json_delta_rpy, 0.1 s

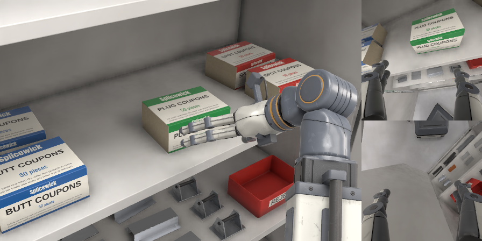R 683 -170 1161, 0 0 -100, 0 100 0, 126, tips 0 -75 146, 12 74 147, -12 74 147. L 491 311 1311, 45 61 -66, 56 -76 -32, 126, tips 0 76 146, 12 -74 146, -12 -74 146. Camera -189 311 1762, 85 9 -52, 12 -99 3

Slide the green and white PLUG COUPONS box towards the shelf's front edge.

{"left": {"position": {"x": -0.3, "y": -0.5, "z": 0.0}}}
